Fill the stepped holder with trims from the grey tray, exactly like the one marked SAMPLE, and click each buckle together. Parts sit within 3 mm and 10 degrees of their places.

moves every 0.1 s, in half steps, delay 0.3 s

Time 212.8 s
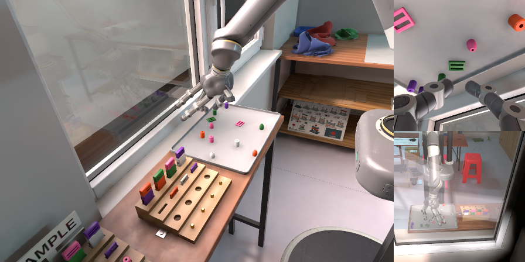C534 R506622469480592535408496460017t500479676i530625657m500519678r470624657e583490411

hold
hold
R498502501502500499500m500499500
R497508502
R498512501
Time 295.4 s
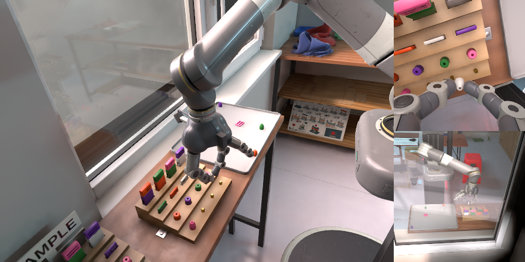C534 R499616371504600504572494569010t500483676i530618663m500516678r470618663e562517432

R492530479500490503500
R499528491
R500518497
R500508500500500500500
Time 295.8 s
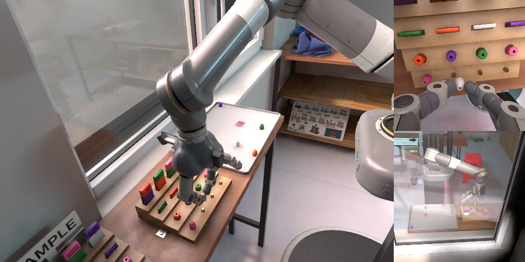C534 R494621360504600505560494580010t500483676i530618663m500516678r470618663e554523427

hold
hold
hold
hold
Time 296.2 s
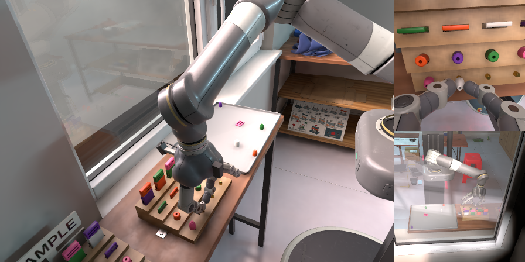C534 R494624359503600505559494580010t500483676i530618663m500516678r470618663e553524427

R500502500
hold
R498504501
R498506501
R500506500
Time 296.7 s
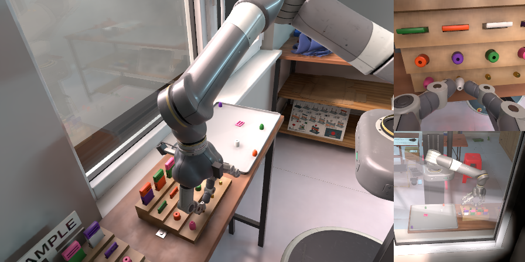C534 R494624359503600505559494580010t500483676i530618663m500516678r470618663e553525427

R502504499
R500504500
R500506500
hold
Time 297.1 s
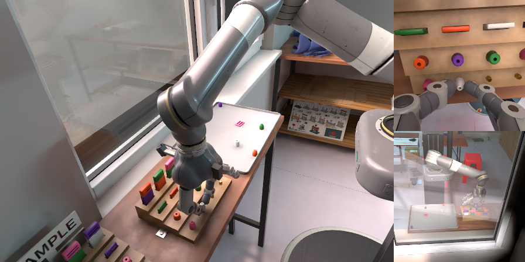C534 R494626359503600505559494580010t500483676i530618663m500516678r470618663e553525427

R500502500
hold
hold
hold
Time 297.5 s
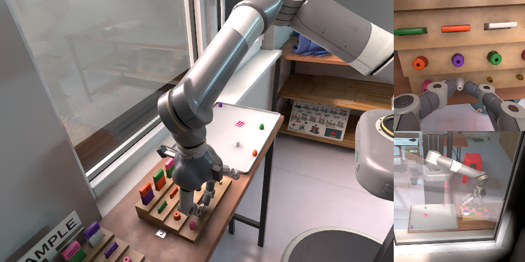C534 R494626359503600505559494580010t500483676i530618663m500516678r470618663e552526427

Rt500501500m500499500
Rt500499500m500499500
Rt500498500m500502500
Rt500497500m500503500
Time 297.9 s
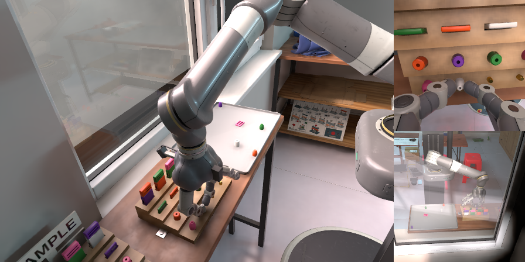C534 R494627359503600505559494580010t500483676i530618663m500516678r470618663e552526427

Rt500495500i500502498m500504500r500502498
Ri500504497r500504496
Ri500505496r500506495
Ri500504496
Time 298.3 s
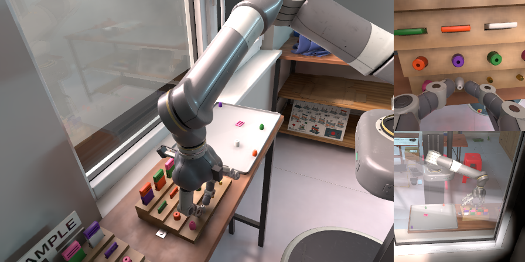C534 R494626359503600505559494580015t500480676i530618663m500519678r470618663e552526427

R500498500i500502498
R500494500i500503497r500501499
R500488500i500503497r500501499
R500484500i500505496
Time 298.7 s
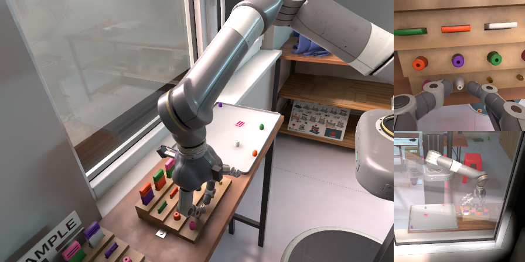C534 R494626359503600505559494580020t500478676i530621661m500520678r470624658e552526427

R502480499e505496504
R500476500
R501482502
hold
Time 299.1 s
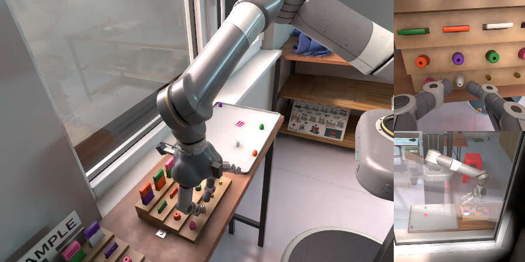C534 R494623359503600505559494580020t500478676i530622660m500520678r470624657e553524427

R500498500
hold
hold
R502484503
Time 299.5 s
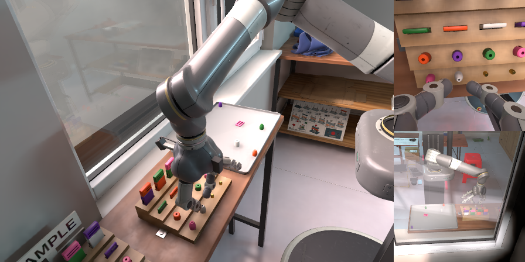C534 R494621359503600505559494580020t500478676i530623658m500520678r470624657e554523427

R508470511
R525474531500498500500
R541488550
R545494563e553488553
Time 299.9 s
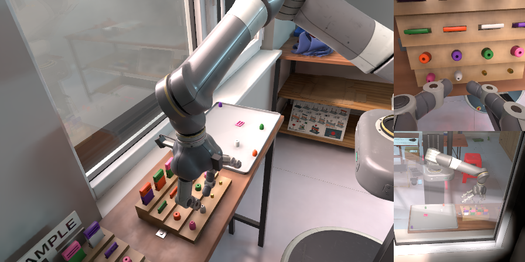C534 R495617360503600505559494580020t500478676i530623658m500520678r470624657e556521428

R549494571500498500500t500499500e559492558
R550494570e564488555
R552492569499498498500e567486548
R555494569500496497500e568490547
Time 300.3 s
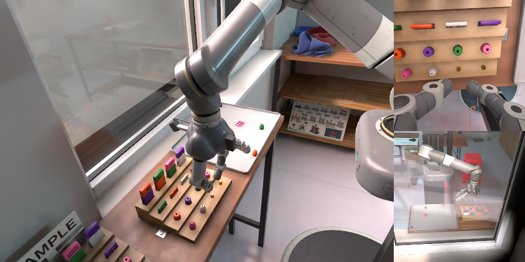C534 R505615373502600505558495581020t500477676i530623658m500520678r470624657e568517439

R556498571e571496548
R553502570500498497500
R550504570499498498500
R550506570500498500500e575508540
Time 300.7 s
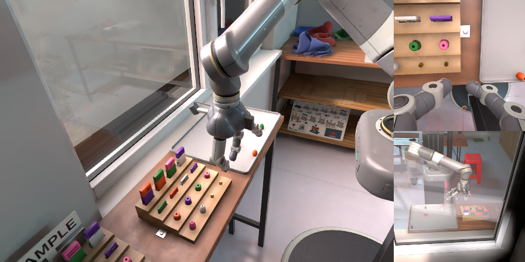C534 R517614389502600505556495583020t500477676i530623658m500520678r470624657e584515450

R553508570502498499500e574512538
R553510568500498497500e574512531
R549512558500498497500e569514527
R535526542502498499500
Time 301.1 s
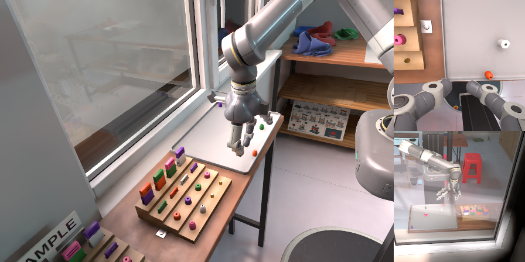C534 R530615406502600504555496584021t500477676i530623658m500520678r470624657e602517459

R519540523
R506538508
R501526502
R502514499
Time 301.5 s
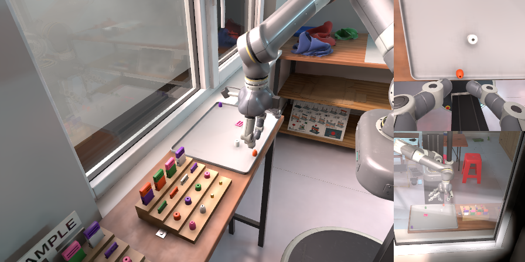C534 R537621414502600504554495584021t500477676i530623658m500520678r470624657e612521464

R500504500
hold
hold
R502504499
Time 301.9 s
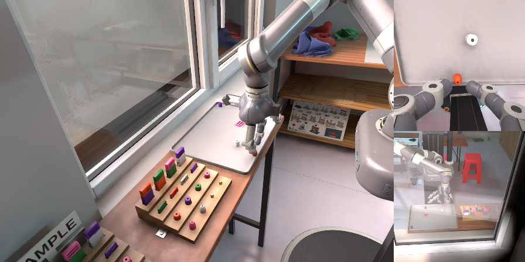C534 R537625414503600505554495584021t500477676i530623658m500520678r470624657e611523465

R500508497
R500508497
R502510499e497512507
R503512500
R501510502
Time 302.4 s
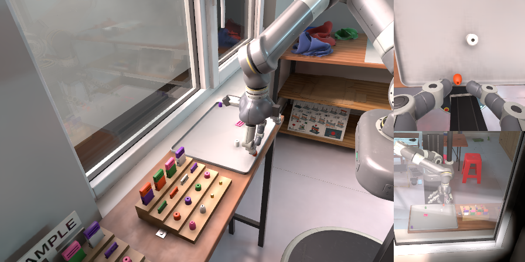C534 R537626414503600505554495584021t500477676i530623658m500520678r470624657e610523465

R500506500
hold
hold
hold
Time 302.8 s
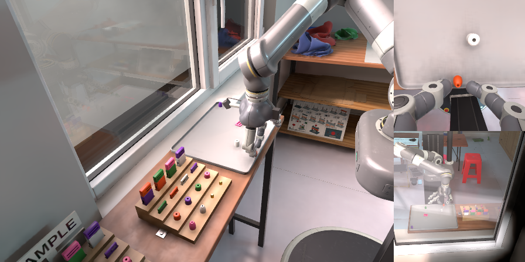C534 R537628414503600505554495584021t500477676i530623658m500520678r470624657e610525466

R500502500
R502506499
R500508497
R499508498
R500506500
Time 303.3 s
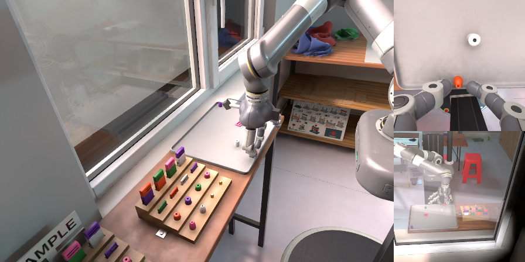C534 R537628414503600505554495584021t500477676i530623658m500520678r470624657e610525466

R501504502
hold
R500502500
Rt500505499i500501499m500496500
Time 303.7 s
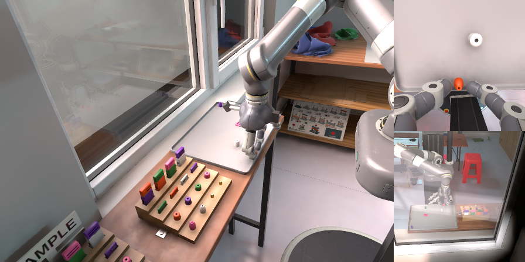C534 R537630414502600505554495584020t500477676i530623658m500520678r470624657e609526466

Rt500506500m500495500
hold
Rt500505500i500502498m500495500
Rt500501500m500499500
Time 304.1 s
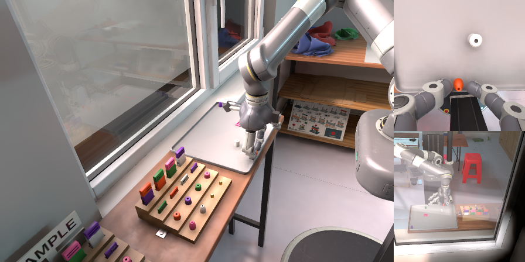C534 R537630414503600505554495584015t500479676i530623659m500518678r470624657e609526466

Rt500501499i500501499m500497499r500498502
Rt500501499i500500499r500496504
R500498500i500499500r500495504
R500488500m500498499r500495504
R500474500
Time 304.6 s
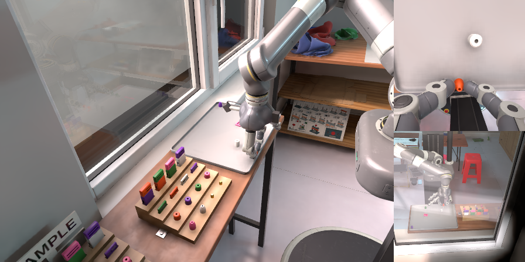C534 R537630414502600505554495584012t500481676i530621660m500516678r470623658e609526466

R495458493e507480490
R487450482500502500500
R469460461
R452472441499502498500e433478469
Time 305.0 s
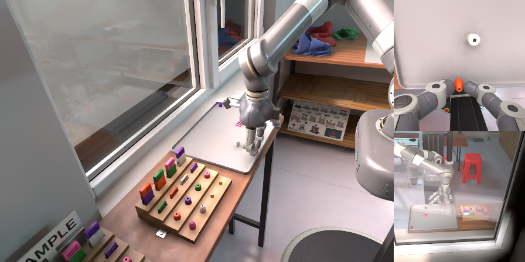C534 R536623413502600505554495584012t500481676i530616665m500516678r470619662e610523465

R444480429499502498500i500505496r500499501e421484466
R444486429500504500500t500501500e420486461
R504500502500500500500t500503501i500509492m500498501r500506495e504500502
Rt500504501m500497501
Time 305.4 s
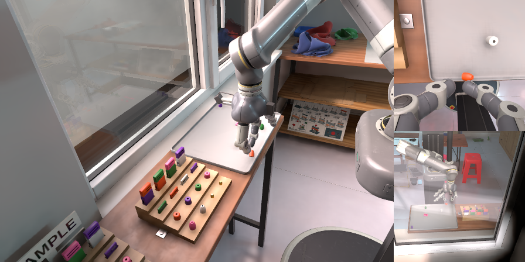C534 R527617402503600504555495583009t500482676i530616664m500514677r470618662e598517458

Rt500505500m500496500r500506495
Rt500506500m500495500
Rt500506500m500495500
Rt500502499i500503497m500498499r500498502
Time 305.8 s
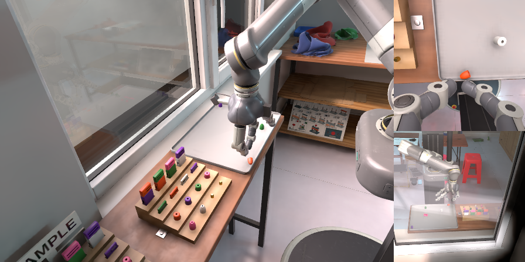C534 R528617402503600504555495583004t500485676i530620661m500512678r470624658e599517458

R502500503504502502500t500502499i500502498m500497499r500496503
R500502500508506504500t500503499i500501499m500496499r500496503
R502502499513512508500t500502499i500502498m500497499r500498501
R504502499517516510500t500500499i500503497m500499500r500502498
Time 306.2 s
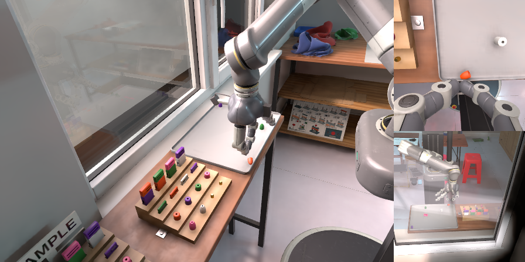C534 R528617402503600505556494583000t500489676i530620661m500510678r470623658e598517458

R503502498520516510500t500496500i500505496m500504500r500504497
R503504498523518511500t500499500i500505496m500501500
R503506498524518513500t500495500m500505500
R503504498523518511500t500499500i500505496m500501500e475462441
